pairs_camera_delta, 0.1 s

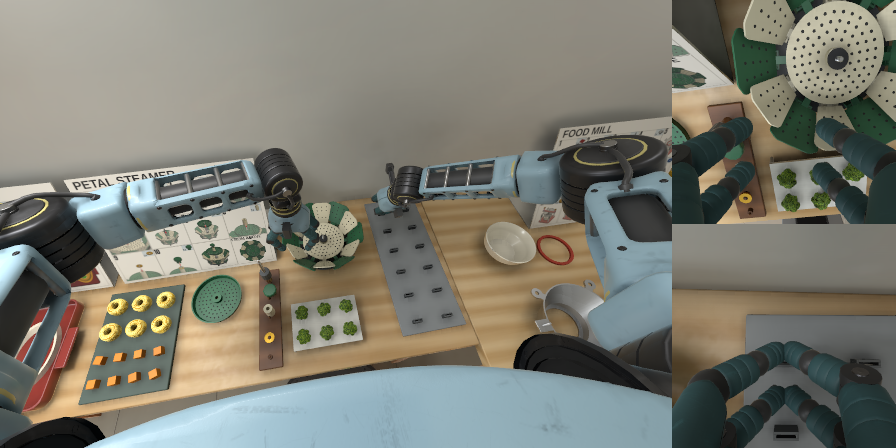R 147 -56 793, -8 14 99, 98 -16 10, 0, tips 18 -5 131, 19 6 132, -19 6 131, -19 -5 131. L -96 38 621, 0 54 84, 100 -2 1, 43, tips 19 30 131, 19 -30 131, -19 -30 131, -19 30 131. Base. Head -9 57. Camera 705, 0 -54 -84

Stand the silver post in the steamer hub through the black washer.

R: position x=+0 y=+0 z=+0 rotation rx=+0.0 ry=+0.1 rz=+0.0 thumb thumb_x=+0 thumb_y=+6 thumb_z=-3 index index_x=+0 index_y=-10 index_z=-5 middle middle_x=+0 middle_y=-9 middle_z=-4 ring ring_x=+0 ring_y=+9 ring_z=-4 | L: position x=-38 y=+25 z=-20 rotation rx=-0.1 ry=+0.0 rz=+0.1 index index_x=+0 index_y=+0 index_z=+0 middle middle_x=+0 middle_y=+0 middle_z=+0 ring ring_x=+0 ring_y=+0 ring_z=+0 | base forward=+0 left=+0 turn_left=+0.0 | head pan=+0.1 tilt=+0.0
